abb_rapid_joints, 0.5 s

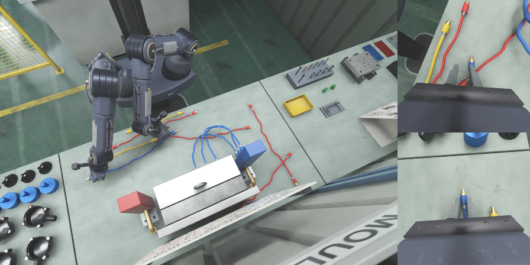R joints -20 58 -55 101 -22 23 96, 461 -445 33, 2 -56 -83, -100 -3 0, 15. L joints -59 71 -26 86 -5 66 152, 371 -23 30, -13 48 -87, 96 27 0, 26. Torso joints 511. Base. Camera 821 -53 1019, -35 16 -92, 39 92 1
T_ROB_R: MoveAbsJ [-19.7,57.8,-54.9,100.8,-22.3,23.0,96.1], vmax, fine, tool0;
T_ROB_R: g_MoveTo 15.1;
T_ROB_L: MoveAbsJ [-58.6,71.0,-25.7,86.2,-5.1,66.0,151.6], vmax, fine, tool0;
T_ROB_L: g_MoveTo 25.8;
Set_torso [510.6];
Set_base [0.0,0.0,0.0];

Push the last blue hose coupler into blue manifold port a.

T_ROB_R: MoveAbsJ [-19.8,57.8,-55.0,100.9,-22.3,23.0,96.2], vmax, fine, tool0;
T_ROB_R: g_MoveTo 0.2;
T_ROB_L: MoveAbsJ [-59.1,69.0,-26.1,86.8,-5.2,67.4,151.0], vmax, fine, tool0;
T_ROB_L: g_MoveTo 26.0;
Set_base [-0.2,0.0,0.0];
